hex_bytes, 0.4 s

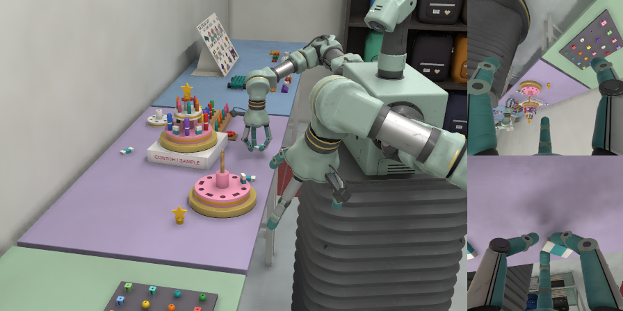R 83 786 1746, -1 100 0, 79 1 61, 24, tips 0 -20 146, 17 9 146, -19 10 146. L 118 489 862, -20 91 38, -55 21 -81, 142, tips 0 82 147, 71 -41 147, -71 -41 147. Base. Camera 831, 0 43 90, 100 -1 0

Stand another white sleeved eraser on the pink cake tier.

49334346D80080E294D7C800800800800800800800800800801807801800800800000800800800800800800800800800800800800
